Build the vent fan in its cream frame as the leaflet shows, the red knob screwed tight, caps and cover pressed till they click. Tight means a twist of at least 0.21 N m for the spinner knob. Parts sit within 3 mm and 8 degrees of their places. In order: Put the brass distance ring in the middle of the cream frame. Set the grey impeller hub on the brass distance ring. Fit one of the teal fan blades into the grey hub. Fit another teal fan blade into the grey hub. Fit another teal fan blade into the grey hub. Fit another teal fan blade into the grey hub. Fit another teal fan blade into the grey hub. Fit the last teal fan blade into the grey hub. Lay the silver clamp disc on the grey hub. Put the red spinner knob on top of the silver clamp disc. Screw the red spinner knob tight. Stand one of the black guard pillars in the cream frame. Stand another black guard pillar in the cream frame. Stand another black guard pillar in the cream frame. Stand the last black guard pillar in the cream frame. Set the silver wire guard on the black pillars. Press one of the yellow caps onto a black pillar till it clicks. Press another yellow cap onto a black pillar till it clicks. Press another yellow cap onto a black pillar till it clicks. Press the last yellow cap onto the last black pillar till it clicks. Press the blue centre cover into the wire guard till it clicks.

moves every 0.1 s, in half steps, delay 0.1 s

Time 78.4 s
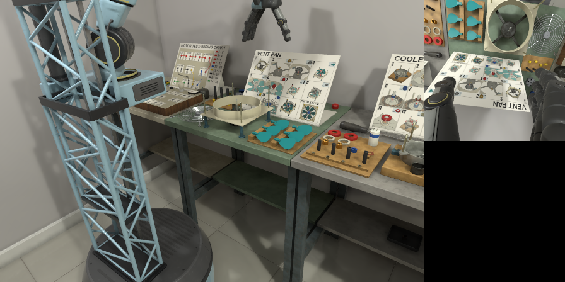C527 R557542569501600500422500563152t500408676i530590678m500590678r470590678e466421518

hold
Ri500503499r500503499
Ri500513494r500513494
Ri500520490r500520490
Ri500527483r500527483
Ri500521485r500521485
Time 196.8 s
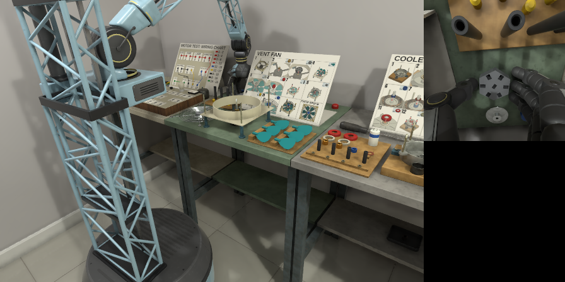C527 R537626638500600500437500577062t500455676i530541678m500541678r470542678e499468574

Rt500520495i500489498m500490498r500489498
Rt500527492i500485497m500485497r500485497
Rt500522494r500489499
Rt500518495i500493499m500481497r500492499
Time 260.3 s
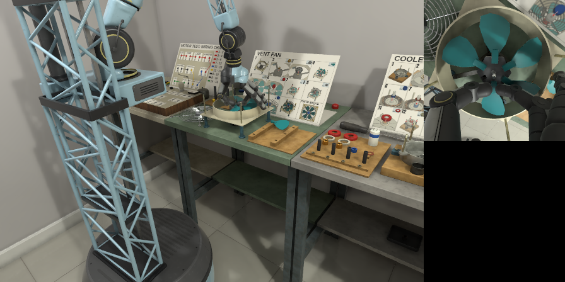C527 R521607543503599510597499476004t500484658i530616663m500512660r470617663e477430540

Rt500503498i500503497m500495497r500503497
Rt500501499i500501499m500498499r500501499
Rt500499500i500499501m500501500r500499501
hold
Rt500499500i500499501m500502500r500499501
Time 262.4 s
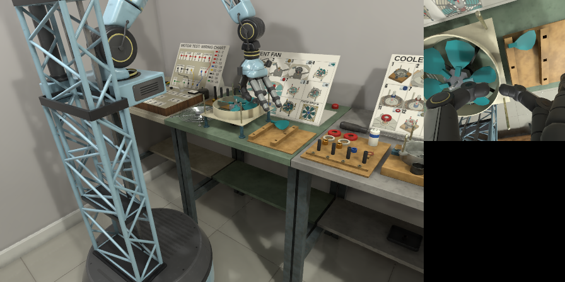C527 R538600531499600500543501410016t500479658i530625657m500519660r470624657e475436558

R561522472495590513500e558580556
R559534480498592512500e568584538
R554552498501590510500e569586532
R549568518502588508500e565588527
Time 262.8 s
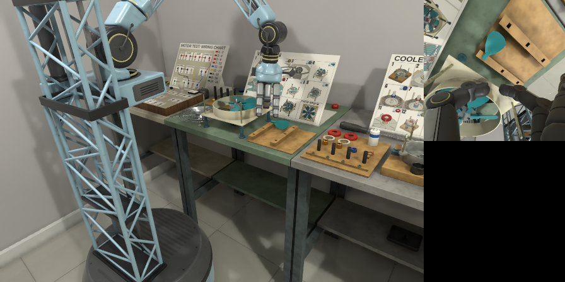C527 R550605527490599502479500402016t500479658i530625657m500519660r470625657e487452570

R539568529502576505500
R531556527502558501500
R516532516501534498500
R507512508
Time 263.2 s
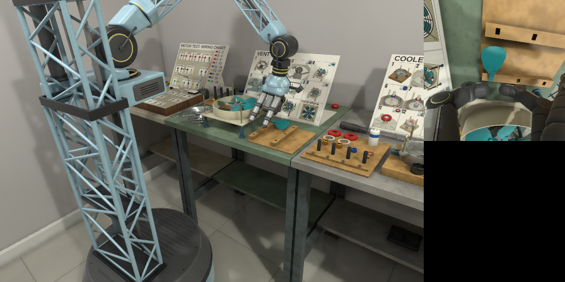C527 R557618532489599509436499423016t500479658i530625657m500519660r470625657e498468575

R501500503501502498500
hold
hold
hold
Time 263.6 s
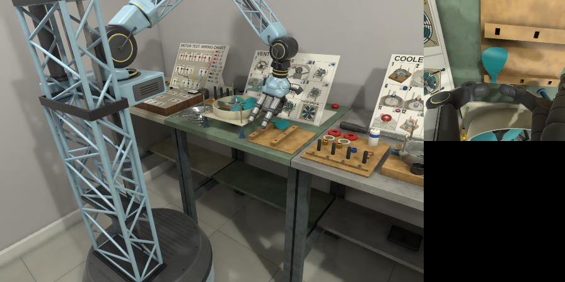C527 R558618532490599509434500425016t500479658i530625657m500519660r470625657e498469575

R500514500
R500528500
R500532500
R500524500
hold
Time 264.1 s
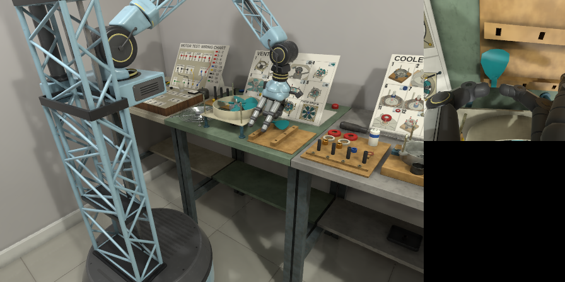C527 R558623532489599509434500425016t500479658i530625657m500519660r470625657e500472575

hold
R500500500
hold
Rt500502500m500498500
Rt500505500m500495500
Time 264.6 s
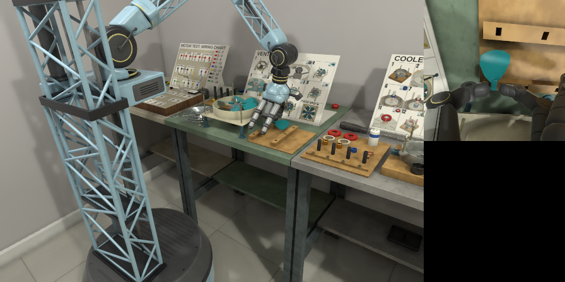C527 R558624532490599509434500425016t500479658i530625657m500519660r470625657e501473575

Rm500495500
Rt500504500m500495500
Rt500504500m500495500
Rt500501500m500495500
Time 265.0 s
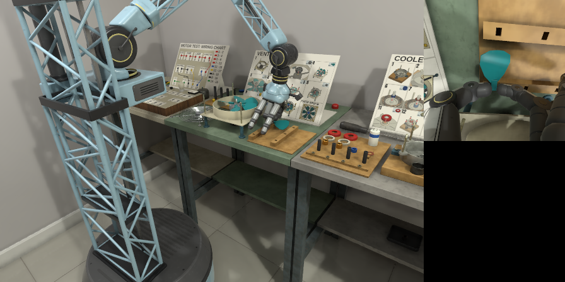C527 R558624532490599509434500425006t500484658i530625657m500514660r470625657e501473575

Rt500500499i500499501m500498498
Rt500502497i500494505m500495496r500496503
Ri500493506m500496497r500493506
Rt500504498i500493506m500495498r500493506
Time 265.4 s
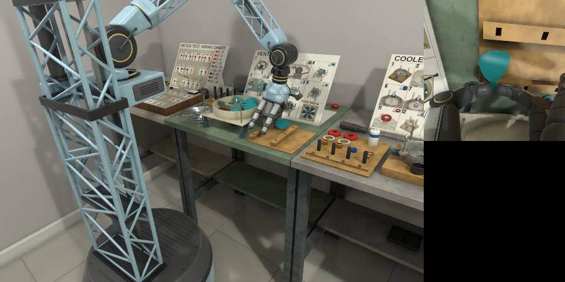C527 R558624532490599509434500425004t500484658i530623658m500512660r470623658e501472575

Ri500492506r500492506
Ri500492506r500492506
Ri500492506r500492506
Ri500504497r500504497
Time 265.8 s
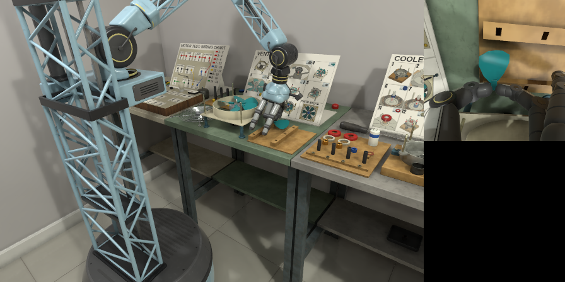C527 R558624532490599509434500425004t500484658i530613666m500512660r470614666e501472575

Ri500504497r500504497
Ri500503498r500503498
Ri500504497r500504497
Rm500494497
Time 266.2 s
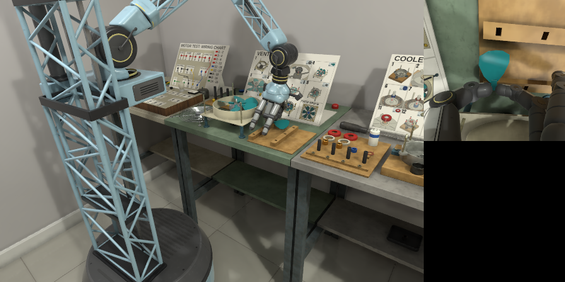C527 R558624532490599509434500425004t500484658i530615665m500512660r470616665e501472575

hold
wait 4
R500482500
R500464500500498500500
R497450496500490500500
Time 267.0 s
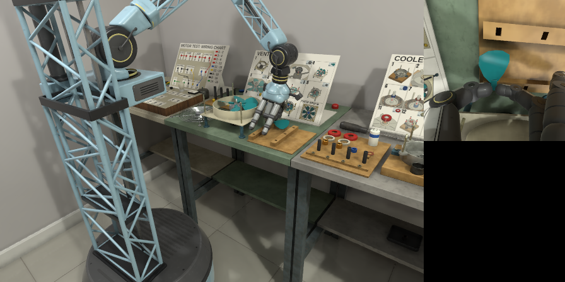C527 R558623532489599509434500425004t500484658i530616664m500512660r470617664e501472575

R493446492500478500500e476466498
R487446482500450500500e475460491
R479448472500424500500e475452479
R473454471500410500500e473448474
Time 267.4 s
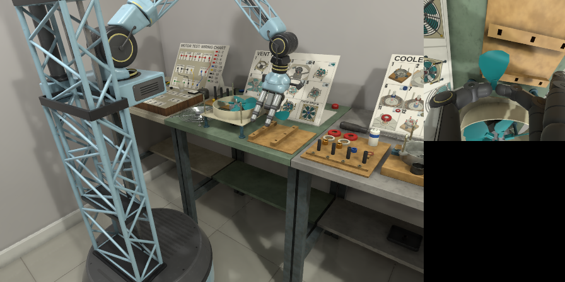C527 R556613530489599507448500415004t500484658i530616664m500512660r470617664e496464574

R467460477500408500500
R462466490500406500500
R458468497500406500500
R455470507500406500500
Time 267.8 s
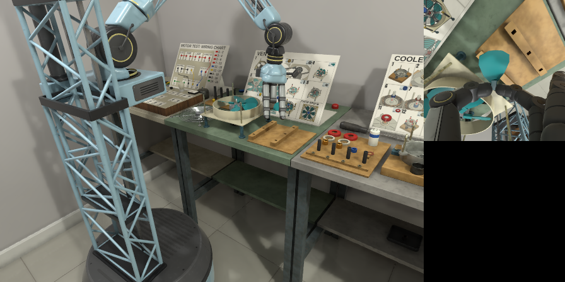C527 R550604526488599499511500401004t500484658i530616664m500512660r470617664e489453568

R452472512500408500500
R447476516502408501500
R446478515502408501500
R447478514502408501500
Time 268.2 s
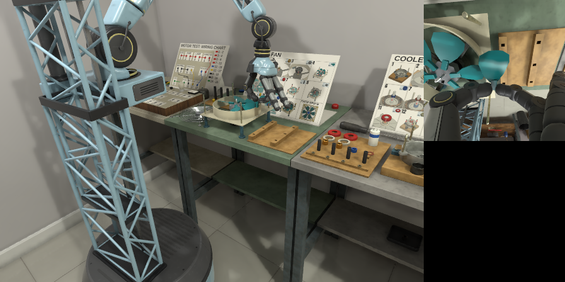C527 R540599528492599492570500429004t500484658i530616664m500512660r470617664e479440562

R446480515502408501500
R447484514502408501500
R451488514502408501500
R455490518502408501500
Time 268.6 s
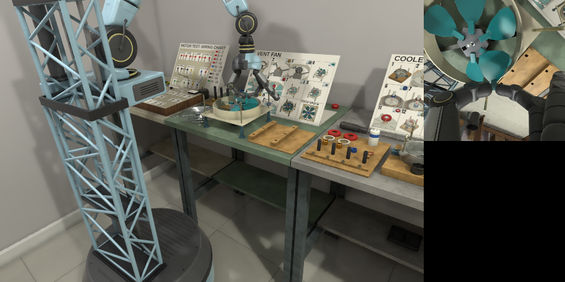C527 R531595530497599489598500479004t500484658i530616664m500512660r470617664e468430553

R459496520503408502500
R466500524503408502500
R472504526501408503500
R476506530501408503500
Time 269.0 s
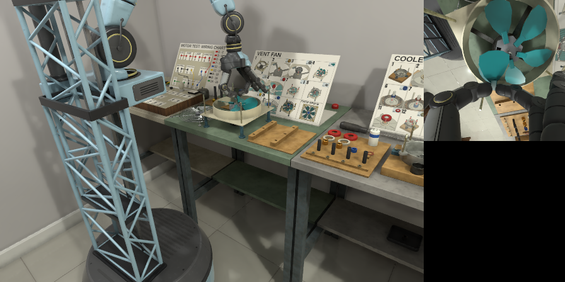C527 R521594535505600491586501551004t500484658i530616664m500512660r470617664e462423543

R481506533503408502500
R487504532503408502500
R487506532502408501500
R488510534502410501500
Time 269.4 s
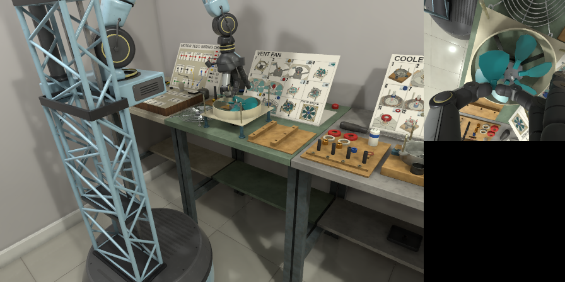C527 R517595541508600495543501590004t500484658i530616664m500512660r470617664e462422536

R489514533502416501500
R494524524502438501500
R497532514502464501500
R499526506502486501500
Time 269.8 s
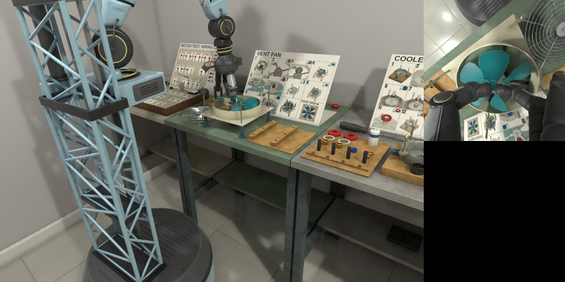C527 R515598548508600500479501598004t500484658i530616664m500512660r470617664e467423531

hold
hold
hold
R501502503500498496500
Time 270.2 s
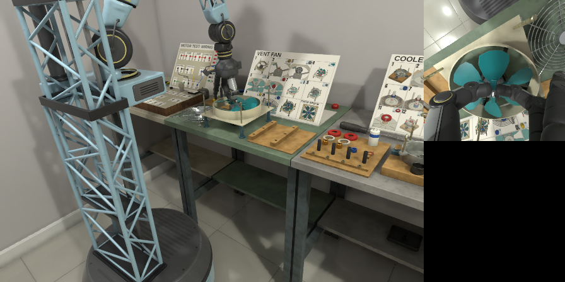C527 R515601549508600502472501596004t500484658i530616664m500512660r470617664e470425531

R501506503499496493500
R501506503
R500508500
R501508498498500499500
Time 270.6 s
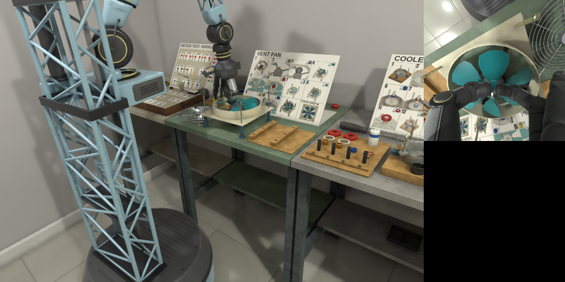C527 R515602549511599502471502596004t500484658i530616664m500512660r470617664e470425534

R498510499
R499510502
R500512500502500501500
R500512500
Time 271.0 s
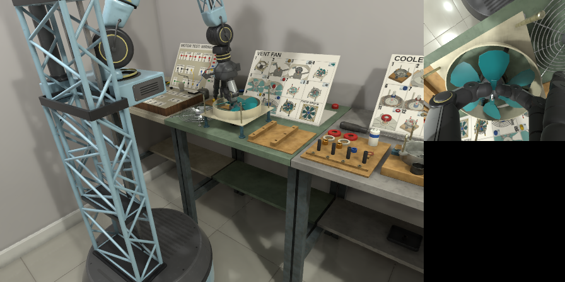C527 R515604549511599501471503596004t500484658i530616664m500512660r470617664e471426536

R500512500
R499510502503500499500
R500508500
hold
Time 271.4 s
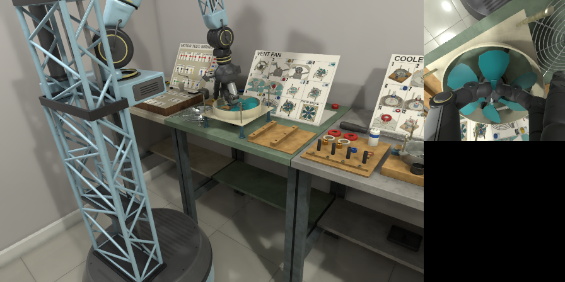C527 R515607549511599502471501596004t500484658i530616664m500512660r470617664e474428535

hold
hold
hold
Rt500503499i500501499m500496498r500501499
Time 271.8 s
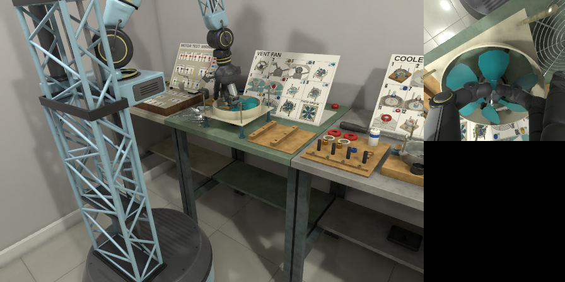C527 R515607549511599503471501596004t500484658i530616664m500512660r470617664e475428535

Rt500501499m500498499
Rt500499500i500501500m500501500r500501500
hold
Rt500498500m500502500
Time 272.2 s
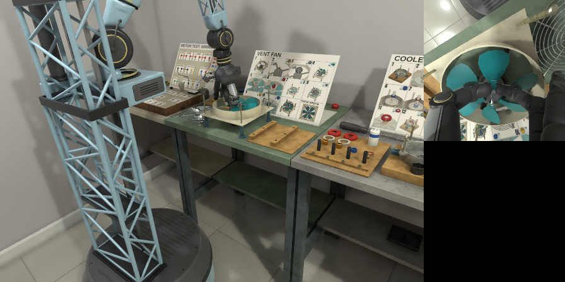C527 R515607549511599503471501596005t500484658i530615665m500512660r470616665e475428535

Rt500497500i500504497m500504500r500504497
Rt500494500i500506495m500508500r500506495
Rt500491500i500506495m500510500r500506495
Rt500493500i500505496
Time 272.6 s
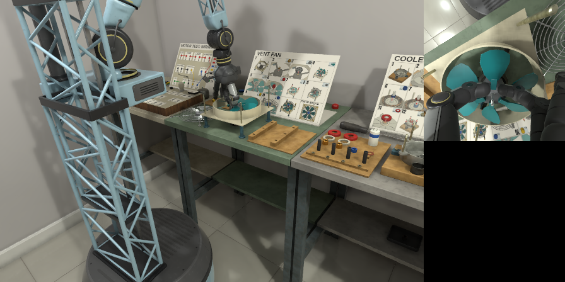C527 R515607549511599503471501596015t500479658i530620661m500518660r470620661e475428535

Rt500494501m500506501r500504496
Ri500502498m500504501
Rt500497500m500504501r500503497
R500498500r500503497
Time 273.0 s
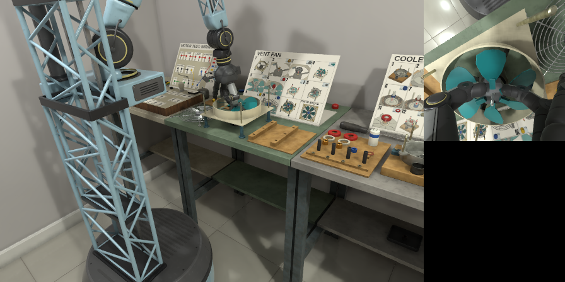C527 R515607549511599503471501596026t500474658i530624658m500523660r470621661e475428535

R501482503500498500500
R501464510500494500500
R502450538499484502500t500500501m500500501r500503497
R502448570499472502500t500501500m500499500e456478501
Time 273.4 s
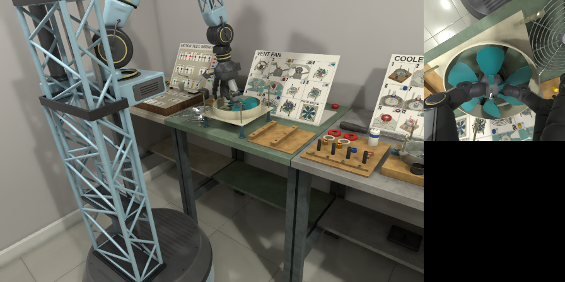C527 R515602550511599503468501595030t500472658i530625657m500526660r470620661e472426533

R509450599499460502500m500498500r500503497e467486509
R511456616499452502500r500503497e484496512
R518464623501448503500t500501500r500503497e506504515
R519474625501448503500r500503497e521514521
